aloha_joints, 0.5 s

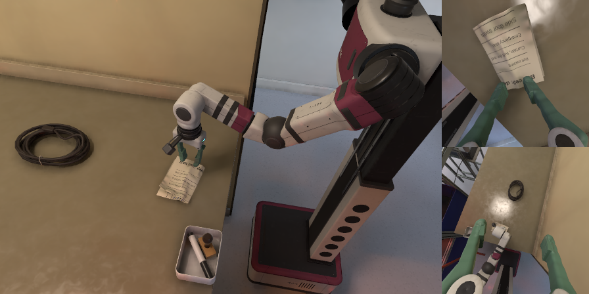R joints 130 8 17 -157 110 -153, 513 59 638, 50 10 -86, 4 -99 -9, 100. L joints 36 -8 73 -3 -107 88, 494 151 65, 0 0 -100, 97 -26 0, 30. Torso joints 874. Camera 347 746 812, 6 -66 -75, -99 -16 6
[0.622, -0.140, 1.275, -0.061, -1.868, 1.543, 0.30, 2.274, 0.146, 0.295, -2.743, 1.917, -2.665, 1.00, 0.874]

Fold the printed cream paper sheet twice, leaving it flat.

[0.691, -0.109, 1.203, -0.016, -1.858, 1.561, 0.30, 2.278, 0.146, 0.283, -2.742, 1.910, -2.667, 1.00, 0.874]
